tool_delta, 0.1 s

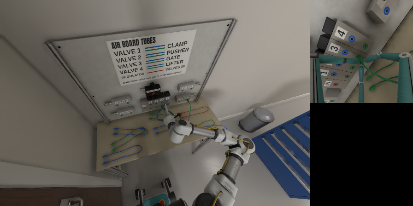R 55 745 511, -26 31 91, 8 95 -30, 19, tips 0 -14 165, 15 8 167, -15 9 166. Base. Head -16 53. Camera 862, 0 80 59, 100 0 0

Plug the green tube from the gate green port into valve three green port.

R500502499500500500502t500497502i500500501m501500501 B500500500 E500500
